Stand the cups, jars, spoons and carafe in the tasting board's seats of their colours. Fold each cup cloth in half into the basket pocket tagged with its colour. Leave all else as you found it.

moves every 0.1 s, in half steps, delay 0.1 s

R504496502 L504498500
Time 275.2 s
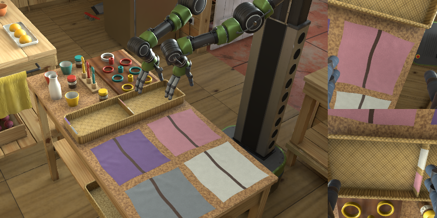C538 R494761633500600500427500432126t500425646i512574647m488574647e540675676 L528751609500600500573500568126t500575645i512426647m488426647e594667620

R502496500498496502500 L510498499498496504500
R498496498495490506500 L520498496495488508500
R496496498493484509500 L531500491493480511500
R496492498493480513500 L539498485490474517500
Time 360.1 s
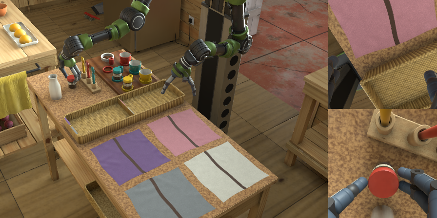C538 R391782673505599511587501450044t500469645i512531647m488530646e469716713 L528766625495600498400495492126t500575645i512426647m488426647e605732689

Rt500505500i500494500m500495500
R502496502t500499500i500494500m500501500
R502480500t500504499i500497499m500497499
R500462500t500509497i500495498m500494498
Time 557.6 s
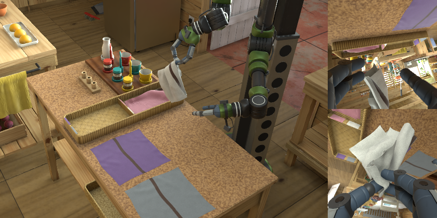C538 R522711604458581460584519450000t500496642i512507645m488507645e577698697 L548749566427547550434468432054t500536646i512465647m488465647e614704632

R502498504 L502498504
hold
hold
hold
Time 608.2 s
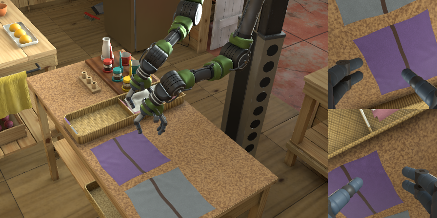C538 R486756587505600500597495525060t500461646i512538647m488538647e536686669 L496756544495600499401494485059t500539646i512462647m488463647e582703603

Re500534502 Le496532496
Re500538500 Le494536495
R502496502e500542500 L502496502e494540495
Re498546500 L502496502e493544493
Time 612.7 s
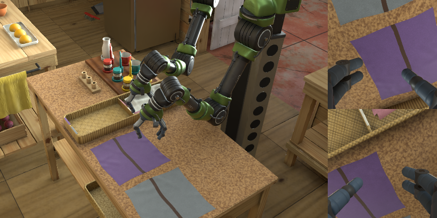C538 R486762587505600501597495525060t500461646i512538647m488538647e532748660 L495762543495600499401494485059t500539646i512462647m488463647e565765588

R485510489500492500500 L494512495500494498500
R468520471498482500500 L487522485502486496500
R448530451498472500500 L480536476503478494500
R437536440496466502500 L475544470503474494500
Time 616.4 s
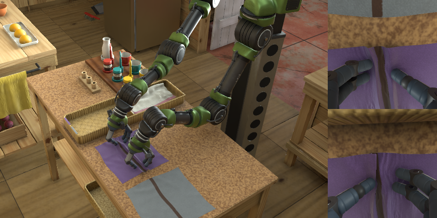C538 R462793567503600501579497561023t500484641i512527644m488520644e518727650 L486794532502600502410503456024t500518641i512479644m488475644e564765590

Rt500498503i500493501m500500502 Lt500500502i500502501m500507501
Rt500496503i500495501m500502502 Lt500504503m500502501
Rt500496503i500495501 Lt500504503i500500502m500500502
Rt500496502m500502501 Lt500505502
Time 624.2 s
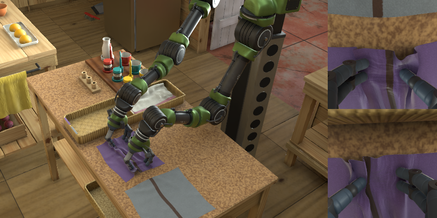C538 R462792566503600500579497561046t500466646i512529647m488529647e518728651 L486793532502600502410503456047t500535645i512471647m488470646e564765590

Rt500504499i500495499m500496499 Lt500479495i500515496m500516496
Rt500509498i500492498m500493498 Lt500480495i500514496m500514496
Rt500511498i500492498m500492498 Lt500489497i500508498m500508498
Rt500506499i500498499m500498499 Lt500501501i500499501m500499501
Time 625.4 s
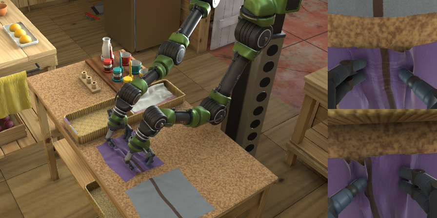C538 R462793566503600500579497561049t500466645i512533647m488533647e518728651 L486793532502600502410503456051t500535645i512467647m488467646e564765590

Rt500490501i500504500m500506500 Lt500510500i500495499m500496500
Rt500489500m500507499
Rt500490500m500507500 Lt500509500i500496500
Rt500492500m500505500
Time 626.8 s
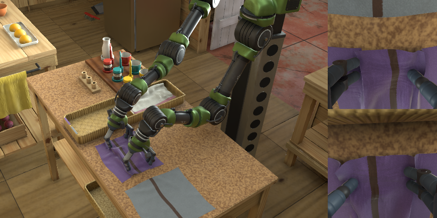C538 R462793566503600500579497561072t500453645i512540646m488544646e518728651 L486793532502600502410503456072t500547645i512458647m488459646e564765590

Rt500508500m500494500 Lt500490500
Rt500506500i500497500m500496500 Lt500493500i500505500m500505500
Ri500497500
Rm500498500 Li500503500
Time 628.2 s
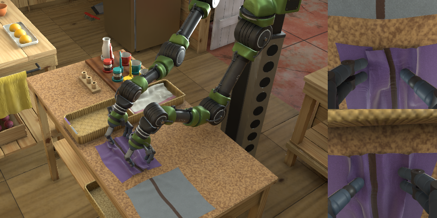C538 R462789567503600500579497561053t500463645i512532647m488534646e519730652 L487788532502600502410503456050t500536645i512469647m488469647e564765589

R532496525493504513500 L520494520491504511500t500495499i500505499m500504499
R537498533490506517500t500512500i500490500m500488500 L524498526489506515500t500497500i500504500m500504500
R541496538488506519500t500510500i500495500 L528498529486506517500t500490500i500505500m500504500
R539496536488506517500t500512500i500489500m500488500 L528498529488506517500t500489500i500510500m500510500
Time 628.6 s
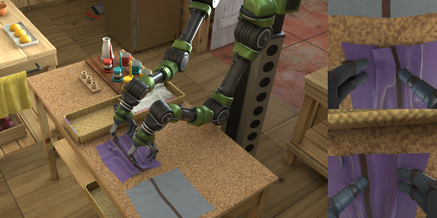C538 R467788570496600496580505559040t500471645i512528647m488528646e525741657 L489788535496600497409495459045t500533645i512471646m488471646e568768593

R535498531491506515500t500505499i500495499m500497499 L526498524489504515500t500488500i500505500m500504500
R528504525493504511500t500502500i500497500m500498500 L520504520491504511500t500495500i500505500m500504500
R522516518495502508500t500503499i500497499m500497499 L517514516493502507500t500499500i500501500
R517524514495500506500t500511497i500492498m500491498 L511522511t500494498i500506499m500506499
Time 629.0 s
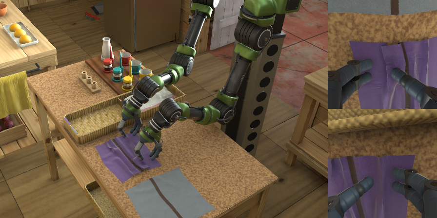C538 R472788575488599491581515557027t500478645i512522646m488522646e532752664 L493788538488599491409485462027t500522645i512478647m488477646e576772599

R513528511t500501500i500498500m500499500 L509526509498500504500t500498500i500503500m500502500
R513524513t500507498i500493499m500495499 L511524511t500495499i500504499m500503499
R515514513t500496502i500502501m500503501 L515516513t500489496i500509497m500508497
R519506516 L521508516t500499500i500502500m500501500
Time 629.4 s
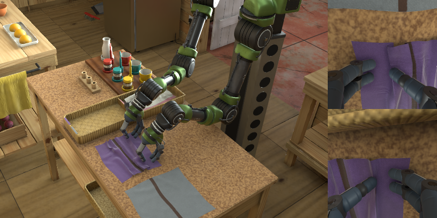C538 R474792576486598490581517556015t500484643i512516646m488517645e534756668 L495792540486598490409483462020t500518645i512482646m488481646e580774602

R524502520t500495502m500503501 L526502520t500504501i500497501m500499501
R530502523t500496502i500504502m500503502 L530500523t500507503i500495502
R534502525t500497501i500505502 L534502527i500496501m500496502
R536504525i500505502m500504502 L538502527i500496502m500495503
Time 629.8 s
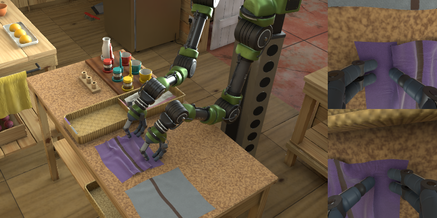C538 R477792579485598489581518556020t500479646i512516646m488517646e536758670 L498793542485598490409482462018t500519645i512484646m488484645e583775605

R534504525i500506502 L540502530i500495501
R532504525t500501500i500506502m500505502 L540502530i500495502m500493503
R532504525i500507502m500506502 L538504529i500495502
R530504525t500502499 L534504527i500495502m500492503
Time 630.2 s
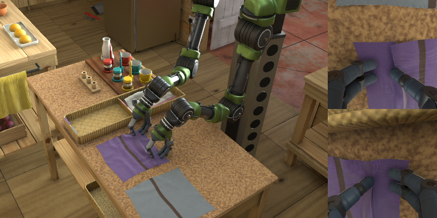C538 R482792582485598489581518556021t500479646i512517646m488517646e539761674 L504792546485598490409482462019t500520646i512483646m488485646e588776609

R526506522i500507502m500507502 L530504523i500494502m500491503
R520506518i500507502 L524502518m500490503
Ri500508502m500507502 Li500494501m500490503
L509504507i500494501m500489503
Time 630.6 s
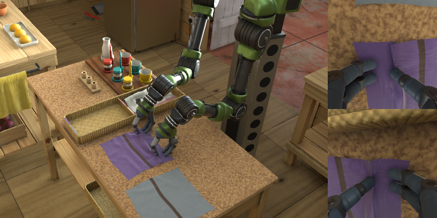C538 R486792585485598489581518556020t500480645i512517646m488517646e542764677 L508792549485598490409482462020t500520646i512482647m488484646e592777612

R506506505m500508502 Li500494501
Ri500508502 Lm500489502
Ri500509502m500508502
Rm500509502 Lm500488502
Lm500489503
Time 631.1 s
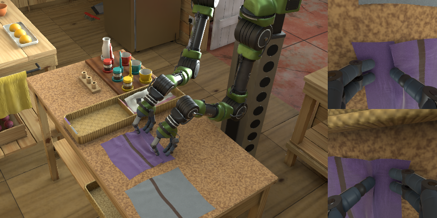C538 R486792585485598489581518556021t500480645i512519646m488518646e542764677 L509792550485598490409482462022t500520646i512480647m488482646e593777612

R504504504 L502502502i500496501m500489503
R504496504 L502494502
R504488502i500508502 L502486502
R502480502i500507502m500507502 L502480502i500498501
R496476498t500499500 L498478500t500501500i500502500
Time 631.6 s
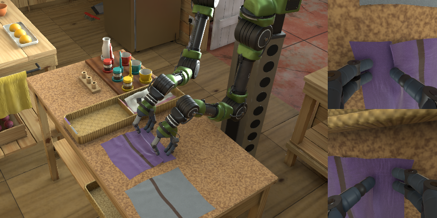C538 R487791585486598490581517556027t500480645i512524648m488524648e542764677 L509791550486598490409483462027t500520646i512477647m488475648e593777612

R489480493502500498500i500497499m500497499 L489482493502500498500i500503499m500503499
R477488486505500494500t500498500 L479488486505498494500t500502500i500502499m500506498
R466494475507498489500i500495498m500495498 L464496475507498489500m500507498
R455498466509498485500t500497500i500498499m500499499 L455498466511496485500t500502500i500499500m500503499
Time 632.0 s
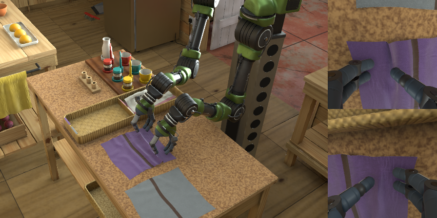C538 R485789584487599491581515557027t500479645i512523647m488523647e541762675 L507789548487599491409485461027t500521646i512479647m488476648e590777610

R447498461512498483500 L447500461514496483500t500502500
R443500461514498483500i500501500 L449498461514496483500t500502500i500498500m500499500
R451498465511498485500 L457498466511496485500
R462500475509498489500 L466500475507498489500
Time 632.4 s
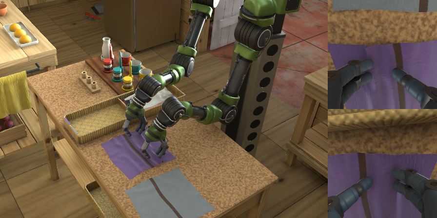C538 R477789577497600498581504558029t500476645i512522647m488522647e533753665 L499789542497600498409496459029t500524646i512478647m488477647e579773601

R477504486505500492500 L477504484505498492500
R487510493 L487510493
R492516497 L494518497
R496522498 L498520498
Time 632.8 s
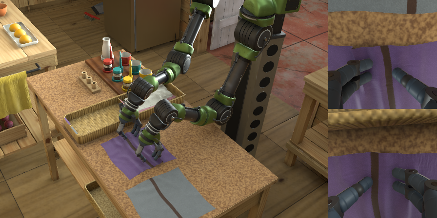C538 R472790575502600501581498559029t500476645i512523647m488523647e527745660 L495790539501600501409502458030t500524646i512477647m488477647e572770596

R498522500 L498520498500500500500
R498518500500500500500 L500516500
hold
Rt500499501 L502510502
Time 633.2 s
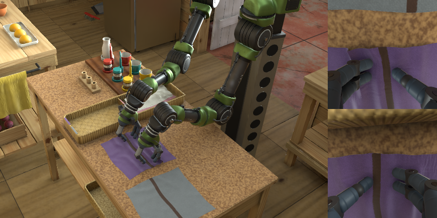C538 R472793574501600501581498559029t500477645i512523647m488523647e527745659 L495793539501600501409501458029t500523645i512477647m488477647e572770596

hold
Lm500501500
Rt500507498i500493498m500493498 Lt500494499i500505499m500506499
Rt500513495i500488496m500488496 Lt500489496i500510497m500510497
Rt500517494i500485496m500486496 Lt500485494i500513496m500513496
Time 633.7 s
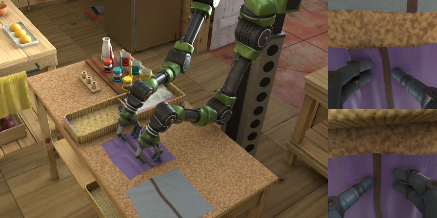C538 R472793574501600501581499559027t500478645i512523646m488522646e527744659 L495793539501600501409501458029t500523645i512477647m488477647e572770596

Rt500513495i500490497 Lt500487496
Rt500504499i500495500m500496500 Lt500495499i500504499m500507499
Rt500498502i500500501m500500501 Lt500509505i500494503m500494503
Rt500499502i500500501m500499501 Lt500508504i500495503m500496503
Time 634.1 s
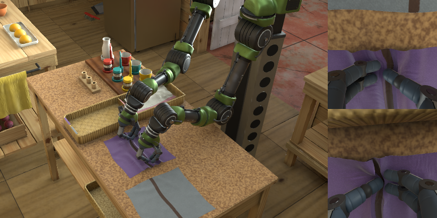C538 R472794574502600501581498559000t500493640i512510643m488510643e527744659 L495794539502600502409502458004t500509641i512489643m488486644e572770596

Lt500501501i500499501m500500501
Rt500500501i500500501m500500501 Lt500495498i500505499m500505499
Rt500498502i500501502m500501502 Lt500494498
Rt500503499i500497500m500497500 Lt500489495i500510497m500510497
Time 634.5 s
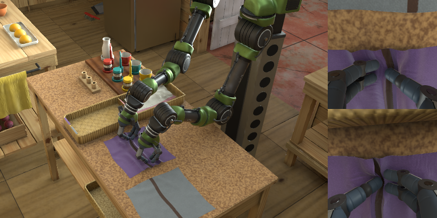C538 R472794574502600501581498559002t500491642i512510643m488510644e527744659 L495793539501600501409502458008t500512643i512487644m488485645e572770596

Rt500509496i500493498m500492498 Lt500489495i500511496m500512496
Rt500508497m500493498 Lt500491496
Rt500504499i500496499m500496499 Lt500496499i500506499m500506499
Rt500500501i500498500m500499500 Lt500500501i500502500m500502500
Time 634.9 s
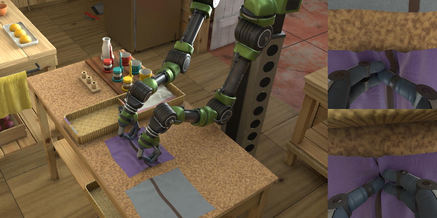C538 R472793574502600501581498559000t500494641i512509644m488508644e527744659 L495794539502600502409502458000t500502639i512495642m488493642e572770596

Rt500498502i500500501m500500501 Lt500502502i500500501m500500501
Rt500497502i500501501m500501501 Lt500503503i500499501m500499501
Rt500497502i500502502m500502502 Lt500505503i500497502m500497502
Rt500497502 Lt500505503
Rt500496502 Li500496502m500496502
Lt500505502i500496502m500496502
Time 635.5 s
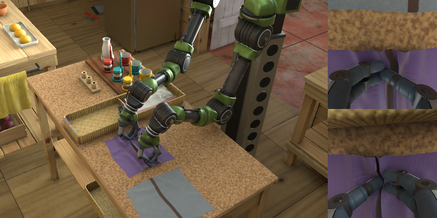C538 R472793574502600501581498559000t500492643i512509645m488509645e527744659 L495794539501600501409502458000t500506642i512494644m488492644e572770596

R502504504 L500502502t500505502
R502498504i500502501m500502501 L500496502t500506503i500496502m500495502
R502490504 L500490502i500496502
R504484504t500495501i500503501m500504501 L500484502t500506503i500495502
R504480504t500492501i500507501m500507501 L500480500t500509502i500492501m500494501
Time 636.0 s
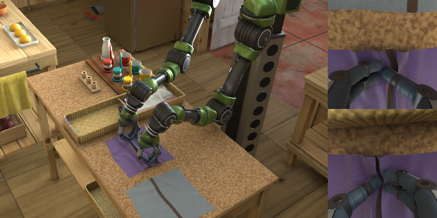C538 R472793574502600501581498558002t500491644i512510646m488509645e527744659 L495793539501600501409502458001t500509644i512492645m488489645e572770596

R504480504t500492501i500507501m500507501 L500480502t500509501i500491501m500494501
R504484504t500493501i500507501m500507501 L500484500m500494501
R504486504t500491500i500509500m500509500 L498486500t500511500i500489500m500490500
R502488504t500494500i500506500m500506500 L498488500t500505500i500494500m500494500
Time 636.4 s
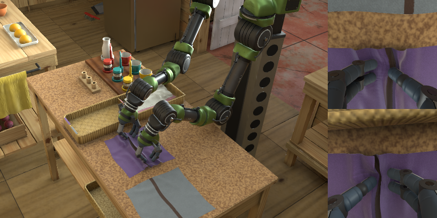C538 R472790574502600501581498559017t500482645i512517647m488516647e527745659 L495791539501600501409502458018t500518646i512483647m488483647e571770595

R502490504t500491500i500509500m500509500 L498490500t500511500i500488500m500488500
Lt500508500
R504494504i500505500m500505500 L500494502
L500496502
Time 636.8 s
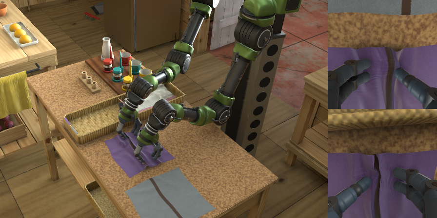C538 R472789574502600501581498559036t500473646i512526647m488526647e527745659 L494789538501600501409502458040t500529646i512472647m488472647e570769594

hold
hold
L494498499500500498500t500499500i500502500m500502500
L488498497t500495499i500503499m500503499
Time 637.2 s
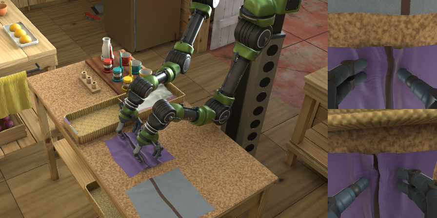C538 R473789575502600501581498559040t500471646i512528647m488528647e527745659 L494789538501600501409502458046t500532646i512469647m488469647e570769594

L485498493502500498500t500497500i500503500m500503500
L485500493502500498500t500493498i500505499m500505499
L490504495t500501500i500501500m500501500
R500498502 L496512498t500501500
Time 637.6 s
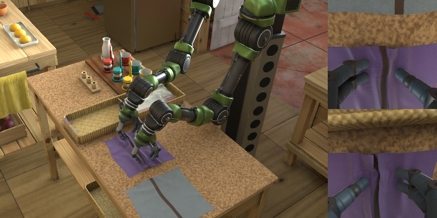C538 R473789575502600501581498559040t500471646i512528647m488528647e527745659 L492789537503600503409504458036t500527645i512473646m488473646e568768593

L500518500t500503501
L502524502
L502524502
L502522502
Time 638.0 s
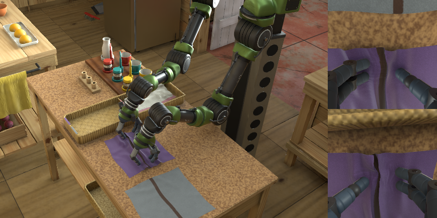C538 R472789575502600501581498559040t500471646i512528647m488528647e527745659 L491792537503600503409504458039t500529645i512473646m488473646e568768593

hold
Lt500500501
Lt500495500i500503500m500504500
Lt500491498i500507499m500507499
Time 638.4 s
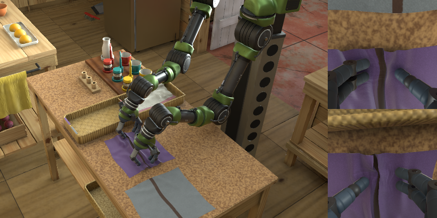C538 R472788575502600501581498559040t500471646i512528647m488528647e527745659 L491793537501600502409502458038t500528645i512473646m488473646e569768593

Lt500488497i500510498m500510498
Lt500486496i500510497m500510497
R502498502 Lt500482495i500512497m500512497
Lt500485495i500510497m500511497
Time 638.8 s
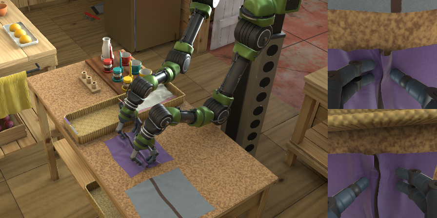C538 R472789575502600501581498559040t500471646i512528647m488528647e527745659 L491793536502600502409502458018t500518642i512482644m488482644e569768593

Lt500488496i500510498m500510498
Lt500492498i500509498m500508498
Lt500496500i500507499m500506499
Lt500500502i500503501m500501501
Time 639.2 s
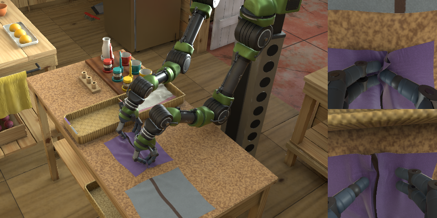C538 R473789575502600501581498559040t500471646i512528647m488528647e527745659 L491794537503600502409504458000t500505639i512490642m488492642e569768593

Lt500503503i500501502m500500502
Lt500505503i500499502m500498502
Lt500505503i500498502
Lt500505503m500497502
Lt500505503i500497502m500496502
Lt500506503
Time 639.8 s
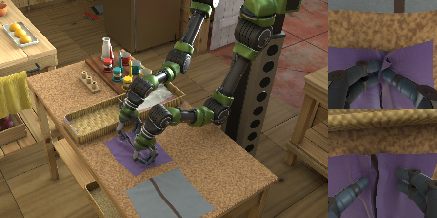C538 R472789575502600501581498559040t500471646i512528647m488528647e527745659 L491793537503600502409504458000t500507642i512490644m488491644e569768593

Li500497502m500496502
hold
Lt500504503i500499502m500498502
Lt500503502i500498501m500499501
Lt500495498i500504499m500505499
Lt500487494i500511496m500511496
Lt500487493m500512495
Lt500488494i500511496
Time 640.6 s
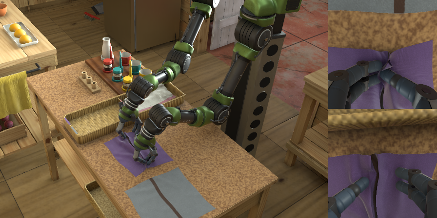C538 R472789575502600501581498559040t500471646i512528647m488528647e527745659 L491793537503600502409504458000t500505641i512492644m488492644e569768593

Lm500512495
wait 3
R500490502e498490500 L500498502e500492500
R500478502e498478500 L500486502e500480500
R502460502e498460500 L500468502e500464500
R502444502e498448498 L502446504e498450500
R504430504e498440498 L504430504t500488494i500510496e496442498
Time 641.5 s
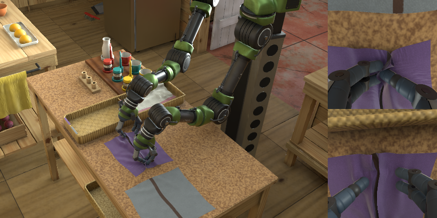C538 R472786574502600501581498559040t500471646i512528647m488528647e527742659 L491792536503600503409504458000t500505641i512493644m488493644e569766593

R502432504e496438498 L502430504e496440498
R502434502e496438498 L502432502e494440495
R500442502e496440498 L500440502e496442498
R500444502e496440498 L500442502e496442498
